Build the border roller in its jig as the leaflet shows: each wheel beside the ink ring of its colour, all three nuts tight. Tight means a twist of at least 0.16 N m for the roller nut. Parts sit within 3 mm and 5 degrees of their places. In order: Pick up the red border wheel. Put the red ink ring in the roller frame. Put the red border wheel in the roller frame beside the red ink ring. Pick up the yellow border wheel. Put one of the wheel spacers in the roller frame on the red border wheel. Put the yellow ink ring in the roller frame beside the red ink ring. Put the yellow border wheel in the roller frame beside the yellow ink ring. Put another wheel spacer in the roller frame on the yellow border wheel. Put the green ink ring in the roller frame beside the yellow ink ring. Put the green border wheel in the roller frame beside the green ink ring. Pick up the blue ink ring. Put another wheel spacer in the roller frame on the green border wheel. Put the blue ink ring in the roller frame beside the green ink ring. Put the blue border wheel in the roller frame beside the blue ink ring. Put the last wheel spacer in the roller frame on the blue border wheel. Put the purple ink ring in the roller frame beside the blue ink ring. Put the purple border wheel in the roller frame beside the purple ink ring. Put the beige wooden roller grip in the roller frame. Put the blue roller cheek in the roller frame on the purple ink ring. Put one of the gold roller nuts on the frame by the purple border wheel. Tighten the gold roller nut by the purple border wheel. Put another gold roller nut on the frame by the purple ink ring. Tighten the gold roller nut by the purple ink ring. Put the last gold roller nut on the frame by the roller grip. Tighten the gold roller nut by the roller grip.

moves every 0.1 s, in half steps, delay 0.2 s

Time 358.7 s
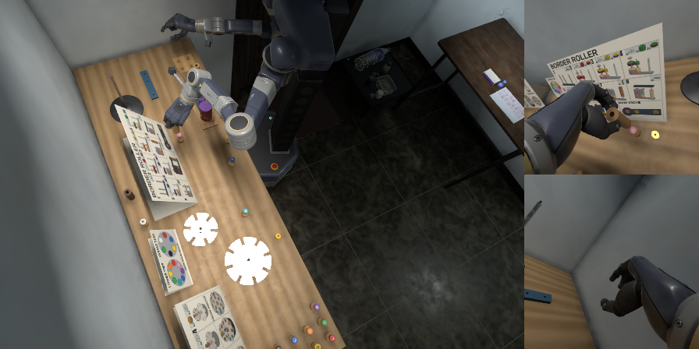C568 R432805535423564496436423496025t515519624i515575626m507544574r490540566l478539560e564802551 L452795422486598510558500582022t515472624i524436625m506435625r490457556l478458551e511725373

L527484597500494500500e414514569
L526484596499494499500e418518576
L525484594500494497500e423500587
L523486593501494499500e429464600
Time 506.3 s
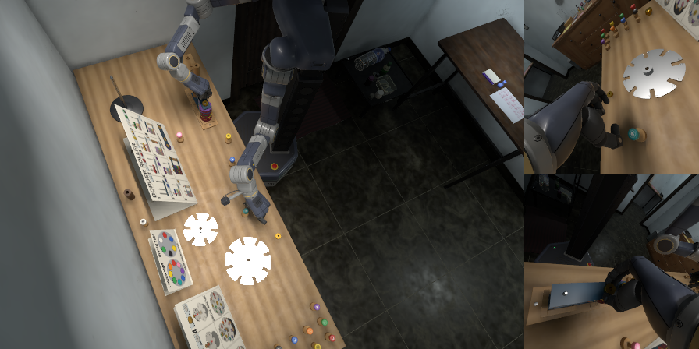C568 R474814462500600500599500484017t515531624i524561625m507564626r491540559l479540553e471756533 L536821327500600500431500573028t516483607i516423608m506457574r490460566l479461559e546801413

R501498501500500500500
Rt501510497i499496499m499493497
R501498501500496500500t500503499i500498499m500498499
R501496501500492500500t499499500i501500499m500501500r500499500l500499501
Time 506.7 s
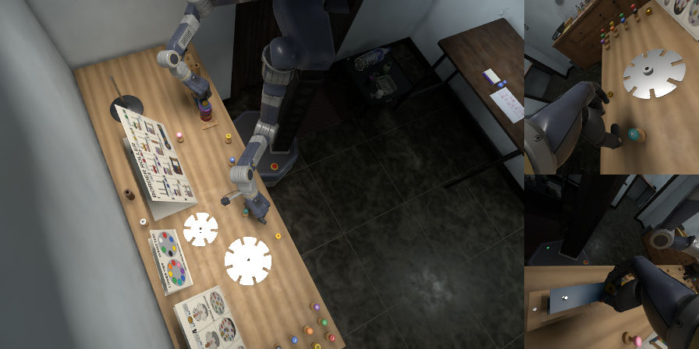C568 R474814462500600500598500480017t516531624i524562625m507563626r490540557l478541552e471757535 L536821327500600500431500573028t516483607i516423608m506457574r490460566l479461559e546801413

R501490501500478500500t499498500i500502500m500502500
R501484501500460500500t499497500i500503500m500503500
R503486500500440503500t500496500i500504500m500504500e501470436
R503490500500422503500t500495500i500505500m500505500r500500502l501499502e509468424
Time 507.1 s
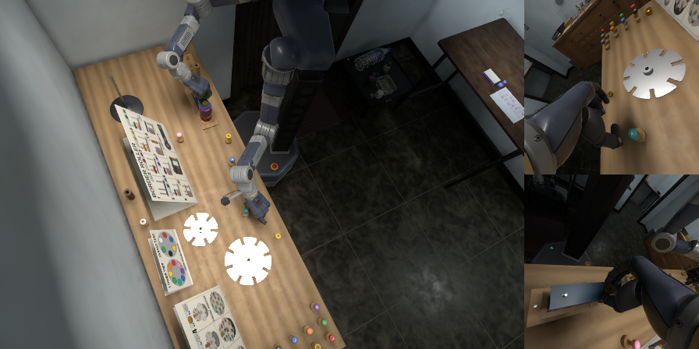C568 R474813462501600500600499493021t515529624i524563625m507565626r490540557l478540553e471754530 L536821327500600500431500573028t516483607i516423608m506457574r490460566l479461559e546801413

R501494501500414500500r500501505l501498503e516470423
R503498503500414500500i499503500r500500505l501500505
R503500503501414501500l500500504
R503504503501416501500r500500502l500500502e517480454
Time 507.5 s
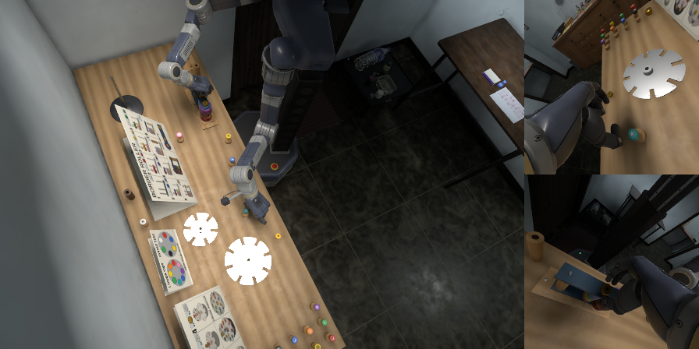C568 R474811461500600499587500550031t515524624i524569625m507570626r490540561l479538555e474748514 L536821327500600500431500573028t516483607i516423608m506457574r490460566l479461559e546801413

R503510503500428500500r500500502l500500502
R503514503500446500500r500500502
R503510503500470500500
Rr500501501
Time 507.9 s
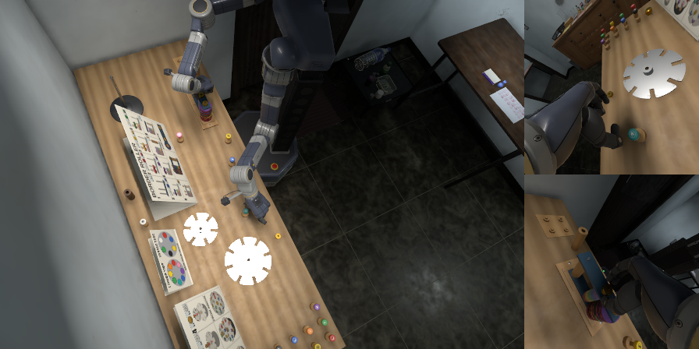C568 R474812461500600500549500587032t515524624i523570625m507571626r490540564l479539558e476745508 L536821327500600500431500573028t516483607i516423608m506457574r490460566l479461559e546801413

Rr500501501
hold
hold
R503500500500502500500t500504500i500496500m500494499
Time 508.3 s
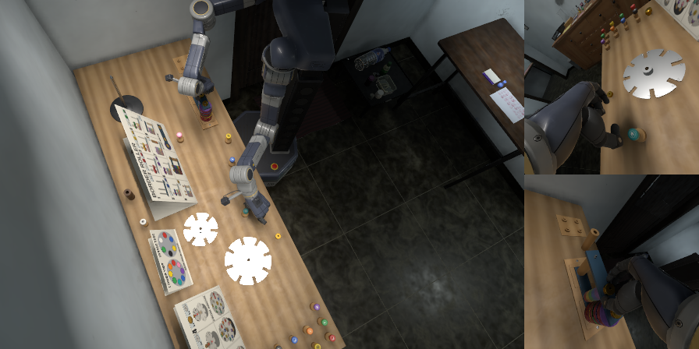C568 R474814462500600500536500593032t515524624i523570625m507571626r490540566l479539559e477746507 L536821327500600500431500573028t516483607i516423608m506457574r490460566l479461559e546801413

R503500500500504500500
R503500503500506500500t500504500m500494499
R503500503499506501500t500504500i500496500m500495500
R501498501499506501500m500496500
R501498501500508500500t500504500i500496500m500501500
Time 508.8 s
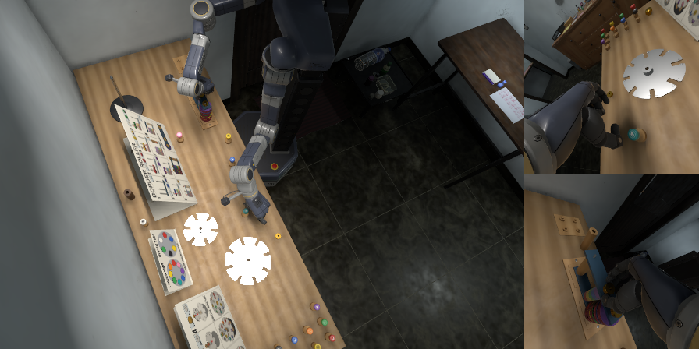C568 R474814461500600500540500592023t515528624i523566625m507565625r490540566l479539559e477746507 L536821327500600500431500573028t516483607i516423608m506457574r490460566l479461559e546801413

R501498501500520500500t500501500i500501500
R501498501500538500500t501504499i500498500m499496499
R500500503500560500500t501508497i499495498m499493498r500500497l500500498e494508517
R500500503500576500500t501505499i499496499m500495499l501500497
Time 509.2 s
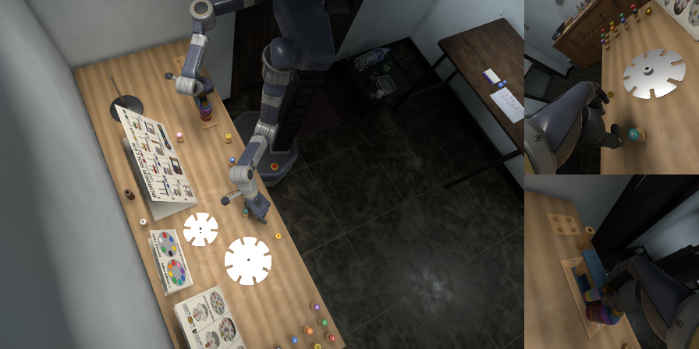C568 R474814461500600500551500586021t515530624i524565626m507565625r490540566l479539559e477747508 L536821327500600500431500573028t516483607i516423608m506457574r490460566l479461559e546801413

R501500504500582500500t501506499i499496499
R501500504500584500500t502507498m500496499r500500497l501501497e482520560
R500498503499584501500t502509498i500496499
R501500504499582501500t502511497i499495498m500495498r500500497l500500498
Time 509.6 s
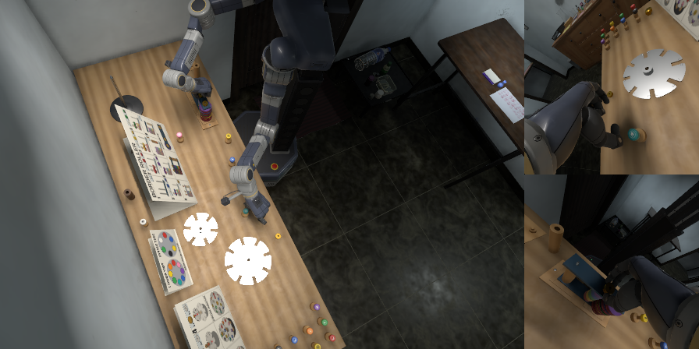C568 R474814461500600500590500544018t514530624i523564625m506563625r490540563l479539557e473751518 L536821327500600500431500573028t516483607i516423608m506457574r490460566l479461559e546801414

R501500504499570499500t502511497i499494498m500494498r500500497l500500498e492522570
R503498503499554499500t503512496i499493498m500493497l500500498
R503498503500530500500r499501497l500501498
hold
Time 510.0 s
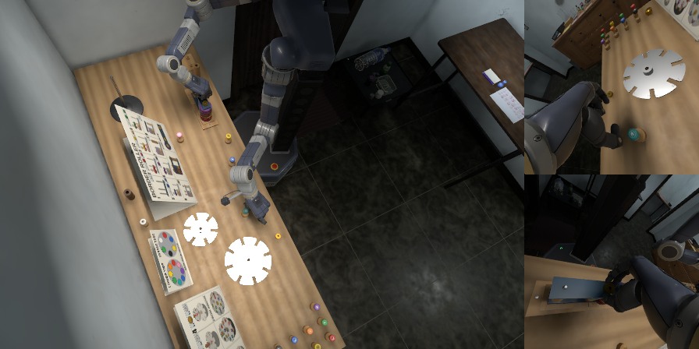C568 R474814461500600500599500489017t514531624i523564625m506563625r491540559l479540554e471756533 L536821327500600500431500573028t516483607i516423608m506457574r490460566l479461559e546801413

Rl500501499
hold
Ri499494498m499494498r500501499l500501499
hold
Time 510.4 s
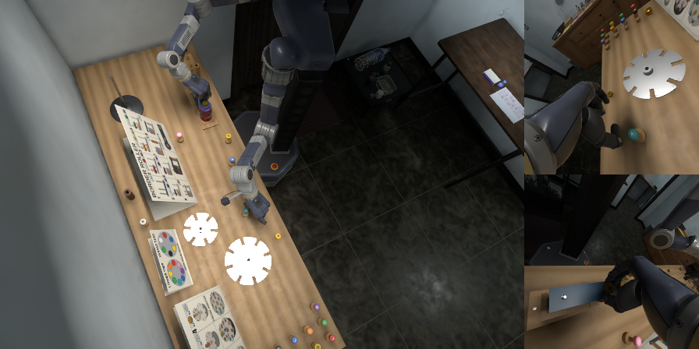C568 R474814461500600500598500480017t515531624i524563625m507562625r490541557l478541552e471756534 L536821327500600500431500573028t516483607i516423608m506457574r490460566l479461559e546801413

Rt501506499i499497499m500497499
R501498504500498500500t501500500i500500501m501500500r500499501l500499501
R501494504500486500500t500498500i500501500m501502500
R501488504499470501500t500497500i500503500m500503500
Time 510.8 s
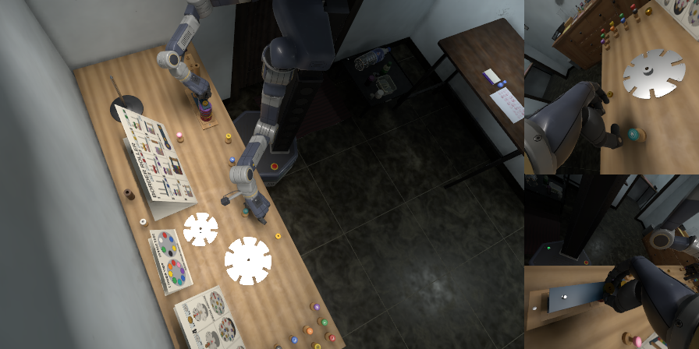C568 R474814461500600500598500481018t515530624i524564625m506562625r490542556l478541551e471756534 L536821327500600500431500573028t516483607i516423608m506457574r490460566l479461559e546801413

R501486501499450501500t500497500i500504500m500503500
R501488499500430500500t500496500i500505500m500505500r500500502l501500502e507466428
R503492500501416501500i500503500m500505499r500500504l501498503e512464418
R503496500501414501500m500503500r500499504l501499505e519472426
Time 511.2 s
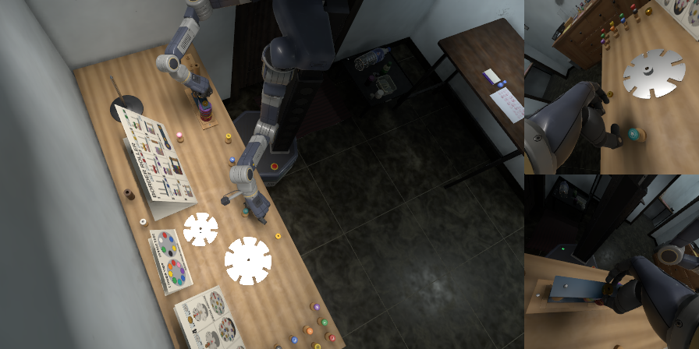C568 R474812462500600499598500518026t515527624i524568626m507567625r490541558l478540553e472752524 L536821327500600500431500573028t516483607i516423608m506457574r490460566l479461559e546801413

R504498502500414500500t500498500r500500505
R504500502500414500500r500500504l500500503
R503506503500422500500
R503514503500436500500r500500502l500500502e511486471
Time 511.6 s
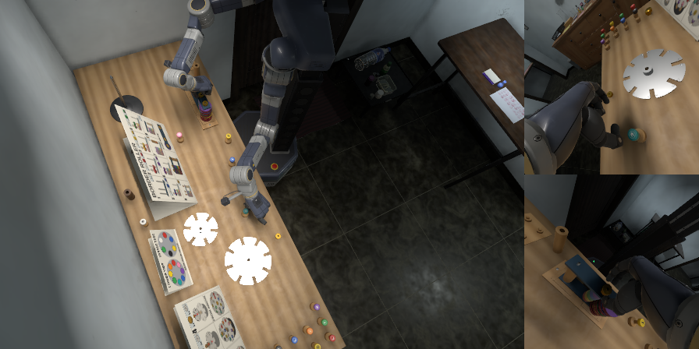C568 R474812461500600500566500576031t514524624i524569625m507570625r490540564l479539558e475747510 L536821327500600500431500573028t516483607i516423608m506457574r490460566l479461559e546801413

R504516502500456500500e508490482
Rr500500501e505500490
hold
R501498501500500503500
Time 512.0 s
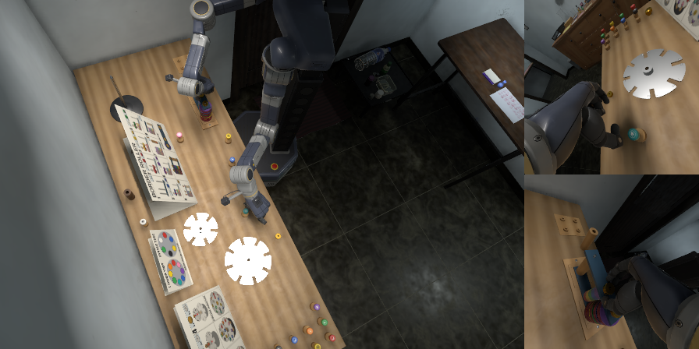C568 R474814461501600500536500593031t514524624i524569625m507570625r490540566l478539559e477745507 L536821327500600500431500573028t516483607i516423608m507457574r490460566l479461559e546801413

hold
R503498503500500500500
hold
R500500503500502500500t501504501i500495500m500495500
R500500503500504500500
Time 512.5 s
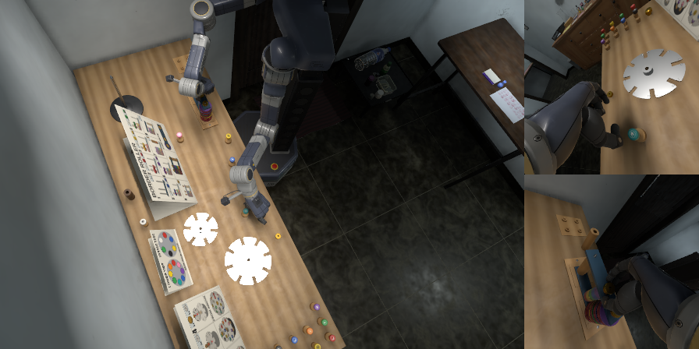C568 R474814461500600500536500593031t514524624i524569625m507570625r490540566l478539559e477745507 L536821327500600500431500573028t516483607i516423608m506457574r490460566l479461559e546801413

R503498503500504500500i500495500m500495500
R503498503500506500500t500505500i500495500m500495500
R503498503499506501500t500505500i500495500m500495500
R503500503499504501500t500505500i500495500m500499500
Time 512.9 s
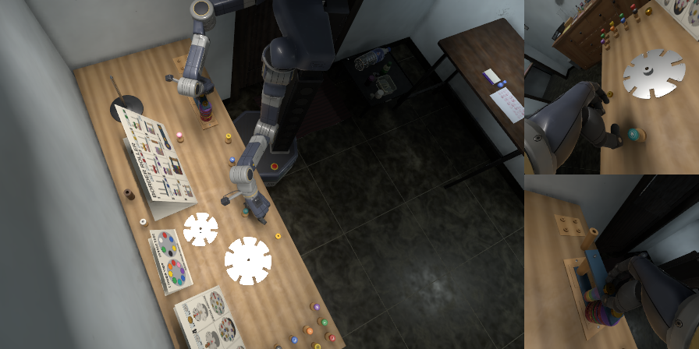C568 R474814461500600500539500592022t515528625i524564625m507565625r490540566l478539559e477746507 L536821327500600500431500573028t516483607i516423608m506457574r490460566l479461559e546801413

R501500501500514500500t500504498i499498499m499498498
R501500501500530500500t501510496i499496498m499495497r500500498l501500498
R501500501499548499500t501513496i499495498m499493497r500500497
R500500503499568499500t501510497m500494498l501500497
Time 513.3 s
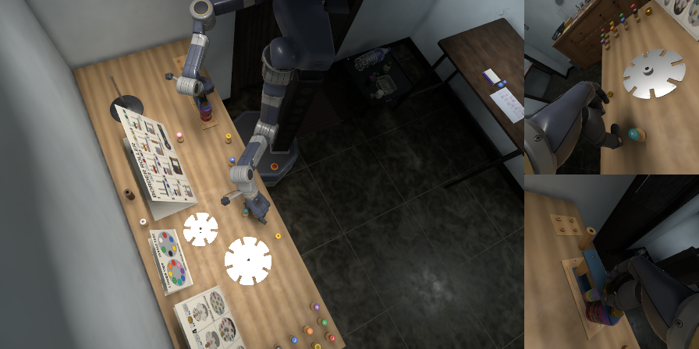C568 R474814461499600500548500588019t515530625i524562626m506564625r490540566l478539559e477747508 L536821327500600500431500573028t516483607i516423608m506457574r490460566l479461559e546801413

R503498503500580500500t501509498r500500497e486514540
R503498503500584500500r500500497l501500497
R500498503500584500500t501510497
R500498503499584501500r500500497l500500498e484522574
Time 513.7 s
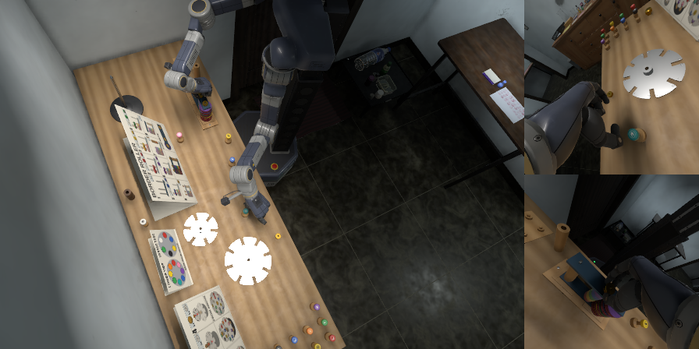C568 R474814462500600500586500551017t515531624i524562625m506563625r490540562l479539556e474751517 L536821327500600500431500573028t516483607i516423608m506457574r490460566l479461559e546801413

R501498504499576501500t502511497i499495498m500493498l500500498
R503498503499562499500t502512497i499494498r500501497l500500498
R501498501499542499500t502513497m500492497l500501498
R501498501500518500500
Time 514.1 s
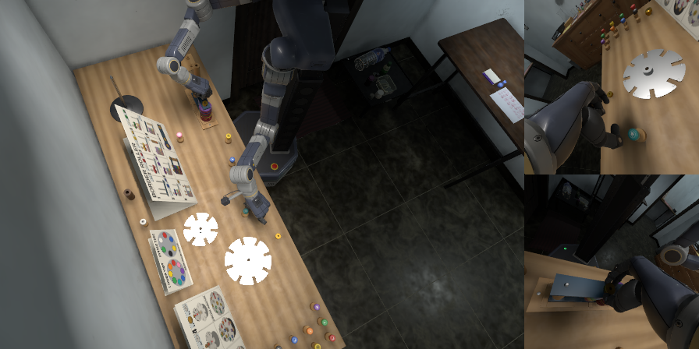C568 R474814462500600500600500499017t515531624i524562625m506564625r490540559l479539554e471755529 L536821327500600500431500573028t516483607i516423608m506457574r490460566l479461559e546801413

Ri498494498m499492497r499501499
Rl500501499
hold
Rt501507498i500497499m500496498
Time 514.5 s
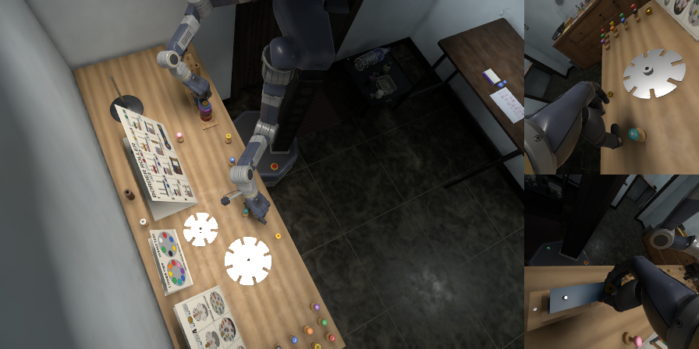C568 R474814462500600500598500480017t515531624i524562625m506563625r490541557l479540552e471757534 L536821327500600500431500573028t516483607i516423608m506457574r490460566l479461559e546801413

R501498501499496501500t499500500i501500500m501500500r501500500l500499501
R501494501499486501500t500498500i501501500m501502500
R500488503500470500500t500497500i500502500m500503500e497478470
R501484501500450500500t500496500i500504500m500504500e498470445
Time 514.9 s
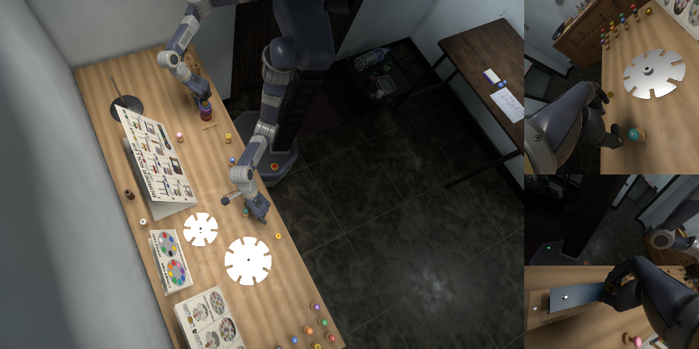C568 R474814462500600500599500483019t515530625i524563625m507564626r490541557l478540552e471757533 L536821327500600500431500573028t516483607i516423608m506457574r490460566l479461559e546801413

R503488500501430501500t500495500i499506500m500505500r500499502l501500502e507470428
R504494502501418501500i499505500r499499502e513472423
R503496503500414500500r499499505l501499505
R503498503500412500500l500499504
